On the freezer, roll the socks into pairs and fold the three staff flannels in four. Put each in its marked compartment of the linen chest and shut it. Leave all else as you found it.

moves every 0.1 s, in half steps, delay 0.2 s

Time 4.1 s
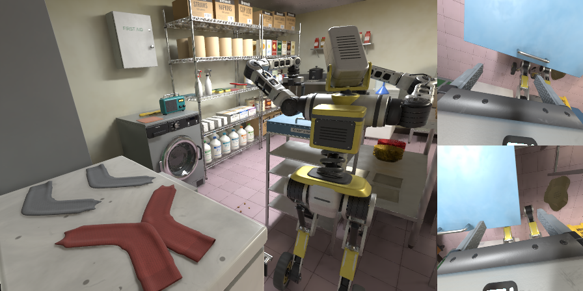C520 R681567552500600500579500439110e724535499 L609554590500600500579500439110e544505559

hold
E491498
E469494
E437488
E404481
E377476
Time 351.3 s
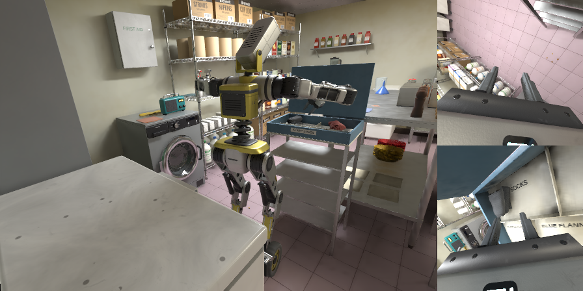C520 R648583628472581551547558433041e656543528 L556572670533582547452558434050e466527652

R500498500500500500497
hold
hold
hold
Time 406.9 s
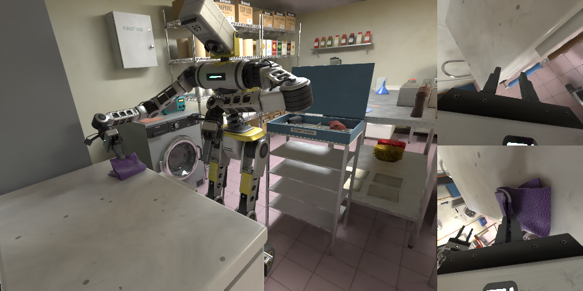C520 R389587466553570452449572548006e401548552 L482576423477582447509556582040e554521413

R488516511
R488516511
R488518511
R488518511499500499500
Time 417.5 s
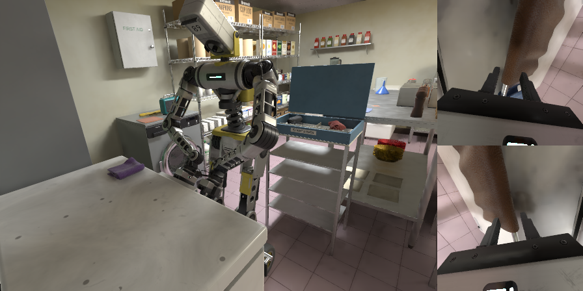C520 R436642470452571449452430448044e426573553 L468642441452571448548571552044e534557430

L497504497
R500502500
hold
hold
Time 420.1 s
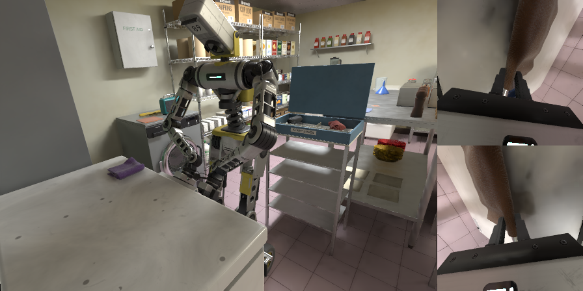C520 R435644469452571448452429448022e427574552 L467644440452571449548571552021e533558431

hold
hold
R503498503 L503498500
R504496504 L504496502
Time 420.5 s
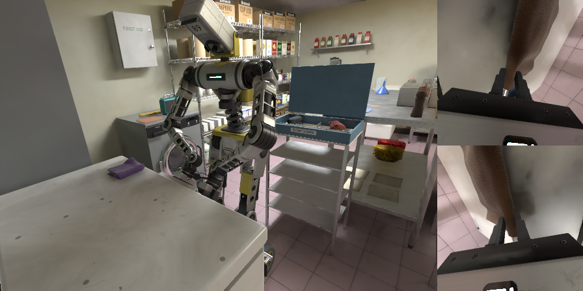C520 R435644469452571448452429448022e427574552 L467644440452571449548571552021e533558431

R505494506 L505494503499500499505
R505492506500500500505 L505494503
R505494506 L503494503500500500505
R502496506500500500505 L503496503500500500505
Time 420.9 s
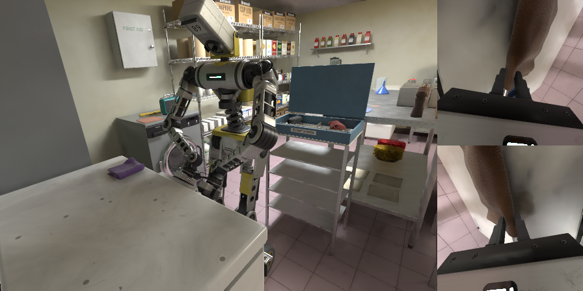C520 R436643470452571448452429448020e426573552 L468643441452571448549571552018e533557430

R501496504500500500505 L503496503500500500505
R503496503500502500505 L504494502500500500505
R504494502500502500505 L504494502500500500505e497494497
R505494503499500499505 L503496503500500500505
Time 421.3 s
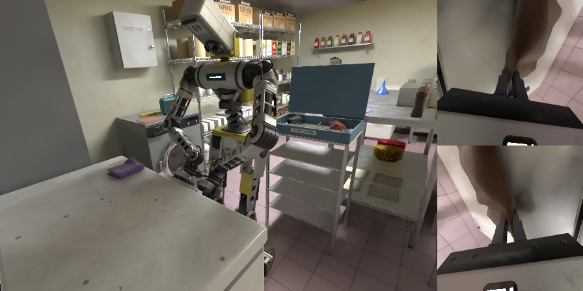C520 R437642471452571448452429448013e426573553 L468642441452571448549571552011e534557430

R504494504500500500505 L503496503
R503496503500500500505 L503496503500500500505
R504494502 L503496503
R504494504500500500505 L503496503500500500505
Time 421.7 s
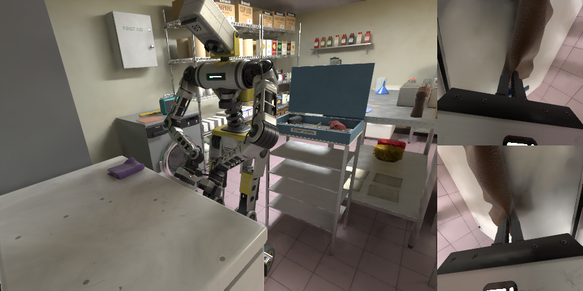C520 R438641472452571449452429448007e426573554 L469641442452571448549571552007e534556429

R504494504 L504494504
R503494503 L504494504
R503494503 L503494503
R502496506 L504496502
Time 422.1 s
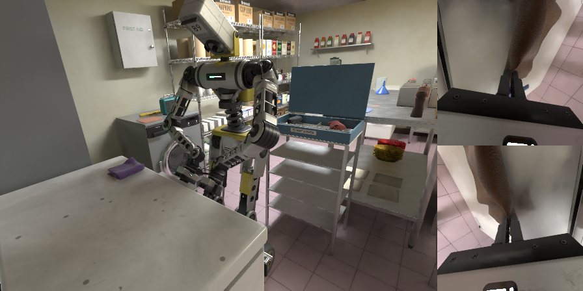C520 R439640472452571449452429448006e426573555 L470640443452571448549570552006e534556429

hold
L501500501
hold
hold
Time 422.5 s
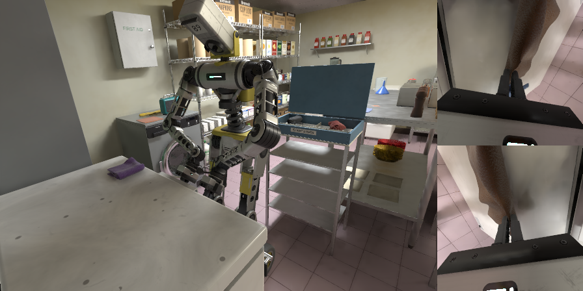C520 R439639473452571449452429448006e426573555 L471639443452571448549571552006e535556429

hold
hold
hold
hold
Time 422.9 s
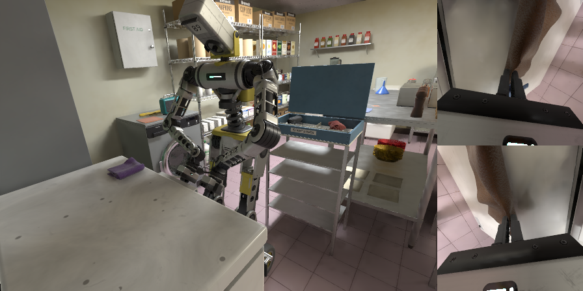C520 R439639473452571449452429448006e426573555 L471639443452571448549570552006e535556429

hold
hold
hold
hold
hold
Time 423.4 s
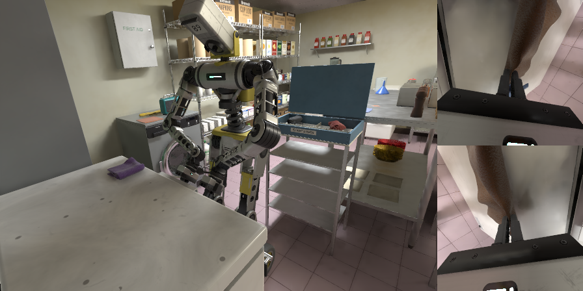C520 R439639473452571449452429448006e426573555 L471639443452571448549570552006e535556429

R500494500 L501496501
R500490500 L503490503
R500482503 L503482503
R504474504 L501474504
R504464504e486492502 L504464504
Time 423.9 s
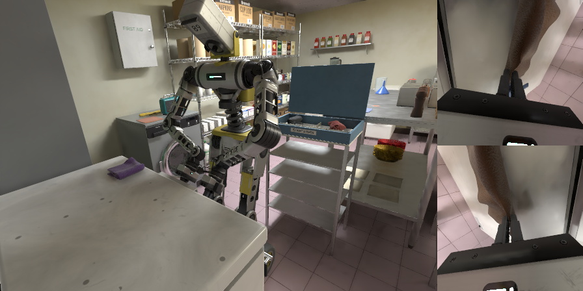C520 R439638473452571449452429448006e426573555 L471638444452571449549570552006e535555429

R505456503e483490502 L508456506
R504448504e484490503 L507450507499500501500
R502444506 L505446506
R501442504 L503442503500500500500e504472480
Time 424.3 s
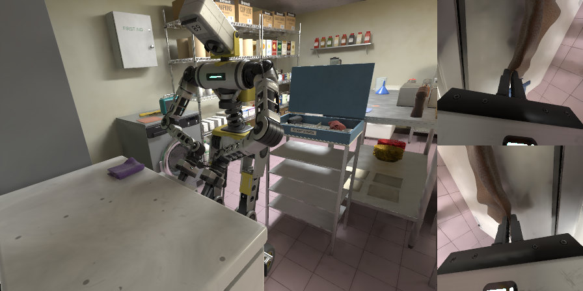C520 R440630474452571448452429448006e423571556 L472630445452571449549570552006e537553426

R503442503500500500500 L503440500e503468479
R503440500501500499500 L500440500501500499500
R503440497503500497500 L499440499503500497500
R502440496503500497500 L499440496
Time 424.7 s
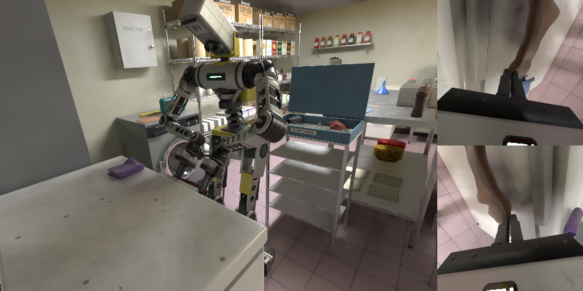C520 R441618475452571448452429448006e420569557 L473618446452571449549571552006e538547422

R502440493 L502440493503500497500
R503440492501500499500 L502440493
R503440492503500497500 L503440492503500497500e505462485
R503444492503500497500 L502442490
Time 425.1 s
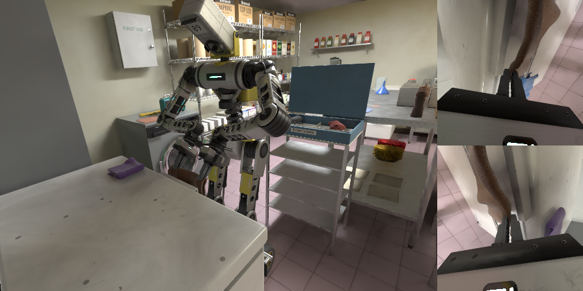C520 R441605474453573450450431447006e418568555 L473605445453573450550568553006e540541419

R502446490503500497500e495488467 L502444487503500497500
R502448487e494488466 L504448486
R499450484501500499500 L501450483
R494448478501502499500 L494448476500498497500
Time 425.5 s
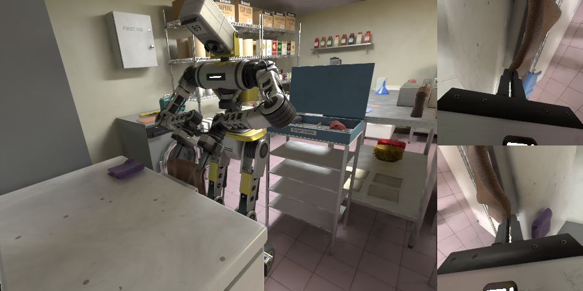C520 R442592472455575451449433445006e417566549 L473592443454575452551566554006e543532415

R492444470 L489446470
R487444464501500499500 L487446464501500499500
R484446461 L484446458
R481452458 L483452456
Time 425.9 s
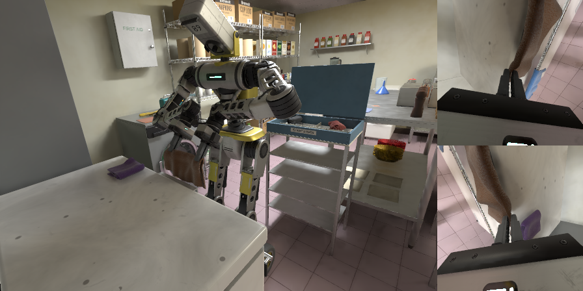C520 R441580468455576452448435445006e416563541 L473580438456576452552565555006e546525413

R480458456 L480460456
R479468455 L479470455e513470497
R480478453 L479478455
R477488453 L480488456
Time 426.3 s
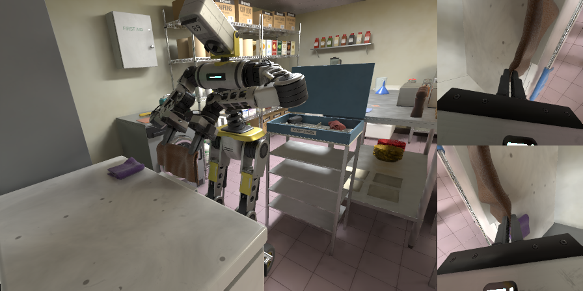C520 R437570459456576453448435444006e416559532 L469570429456576453552565555006e550517412

R477496453499500501500 L479496455499500501500
R479500455497500503500 L477498453497500503500
R477500453496500504500 L476500452497500503500
R476500452 L476500449497500503500
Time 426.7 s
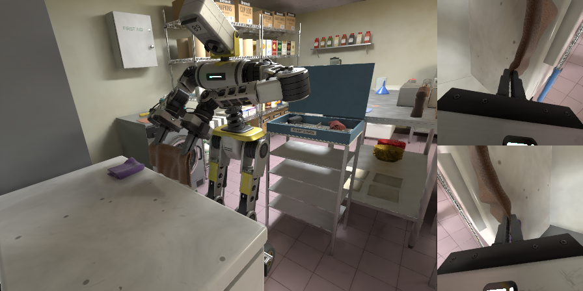C520 R432567449455576453448435445006e416555526 L464567419455576452552565555006e551514412

R473500449496500501500 L475498448497500503500
R472498447494500502500 L475500448496500504500
R471500446496500504500 L472502447
R472500447 L473502449497500503500e490494498
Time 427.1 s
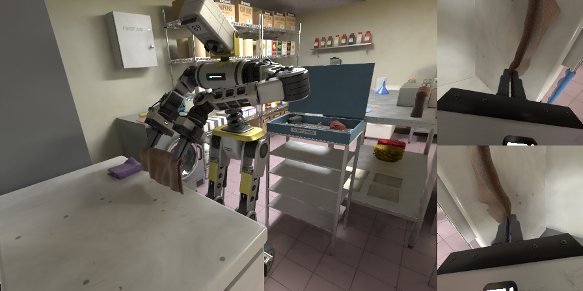C520 R427567438454574451449433446006e416552522 L459567408454574451551567554006e551514412

R473500452497498503500 L476500452498500504500
R477500459 L478498460497500503500
R482500468497500503500 L481500469497500503500
R489502478 L486502481
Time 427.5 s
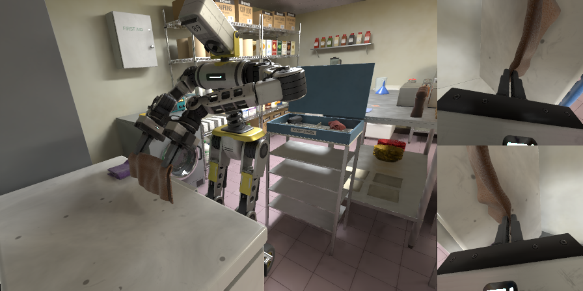C520 R420567427452572449451430448006e418549517 L453567397452572449549570552006e548514412

R494500487 L491502490
L496500496
R500500500
hold
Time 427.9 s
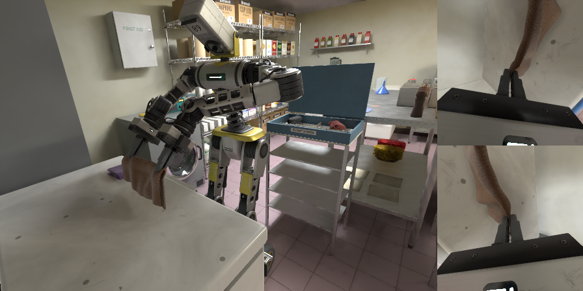C520 R418567421452571448452429448006e419547515 L449568392452571448548571551006e546514412

hold
R500500500
hold
hold
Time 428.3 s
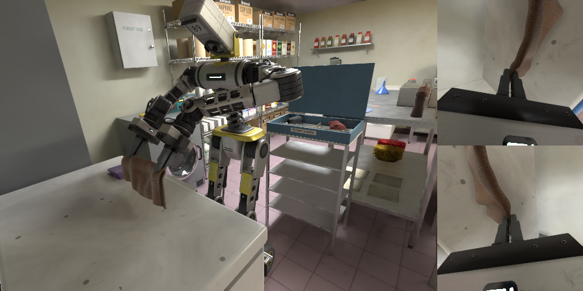C520 R418567421452571448452429449006e419547515 L449568392451570448548571551006e546514412

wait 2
R496502498 L498502494
R492506494 L494504490
R484512488499500501500 L488510484499500501500
R481516485 L486516481
